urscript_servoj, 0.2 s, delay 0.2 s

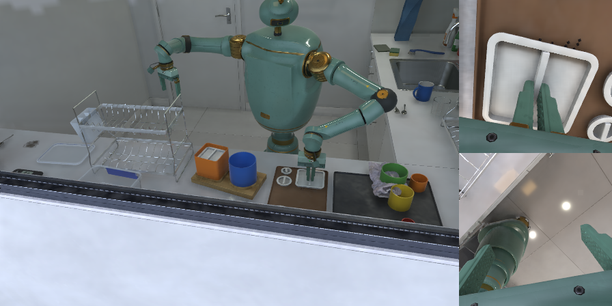R joints 90 72 -73 109 139 -129 83, 419 -386 261, 0 0 -100, 0 -100 0, 110. L joints 52 82 -82 124 85 -77 99, 301 376 20, 0 0 -100, 50 -87 0, 7. Torso joints 376. Base. Camera 1330 998 994, -55 -60 -57, -70 71 -7
servoj([1.5783, 1.2562, -1.2666, 1.8940, 2.4252, -2.2485, 1.4458]) # right
rq_move(0) # right
servoj([0.9124, 1.4334, -1.4348, 2.1677, 1.4909, -1.3442, 1.7313]) # left
rq_move(239) # left
set_torso([0.376])
set_base([0.000, 0.000, 0.0000])

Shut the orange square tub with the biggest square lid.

servoj([0.9271, 1.4478, -1.4229, 2.1887, 1.5183, -1.3710, 1.7381]) # left
rq_move(255) # left
